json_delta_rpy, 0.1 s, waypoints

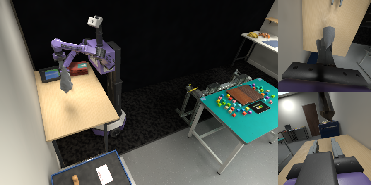R 430 -19 1011, 12 99 8, 99 -12 0, 44. L 495 189 1291, 0 0 -100, -99 12 0, 3. Base. Camera 761 1651 2219, -47 -60 -65, -83 56 8

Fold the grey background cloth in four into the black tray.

{"right": {"rotation": {"roll": -0.3, "pitch": -0.1, "yaw": -0.4}}, "left": {"position": {"x": -38.7, "y": -29.4, "z": 77.8}, "rotation": {"roll": 0.0, "pitch": 0.2, "yaw": 0.0}, "grip": 0.06}}
